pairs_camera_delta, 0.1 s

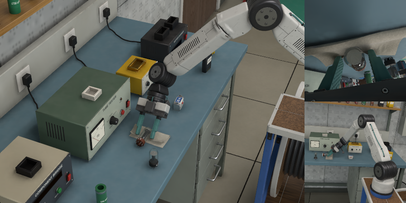R -25 116 1841, -28 95 -11, 92 24 -31, 46. Camera 1199, 1 -81 -59

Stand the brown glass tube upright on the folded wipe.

position x=+1 y=-1 z=+0 grip=-10
